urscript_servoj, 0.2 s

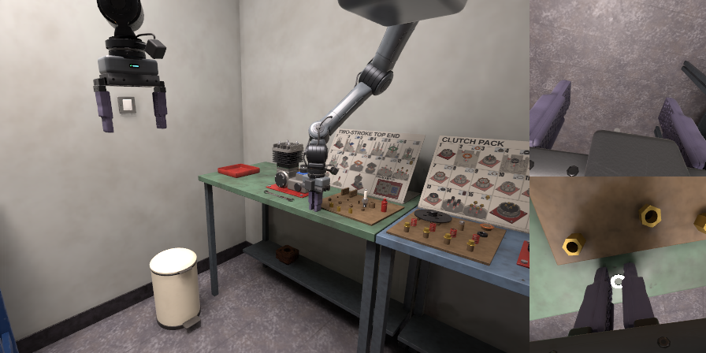R joints 34 27 -92 70 -41 -34 33, 317 -168 12, 0 0 -100, -100 8 0, 15. L joints 8 84 -22 117 -80 -11 118, 325 458 361, 0 0 -100, 0 -100 0, 94. Torso joints 699. Base. Camera -265 686 403, 68 -68 -25, -71 -70 -1
servoj([0.5963, 0.4799, -1.6063, 1.2267, -0.7183, -0.5890, 0.5745]) # right
rq_move(214) # right
servoj([0.1427, 1.4704, -0.3865, 2.0433, -1.3985, -0.1988, 2.0526]) # left
rq_move(0) # left
set_torso([0.699])
set_base([0.000, 0.000, 0.0000])

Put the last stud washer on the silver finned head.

servoj([0.5954, 0.4786, -1.6075, 1.2239, -0.7150, -0.5888, 0.5728]) # right
rq_move(255) # right
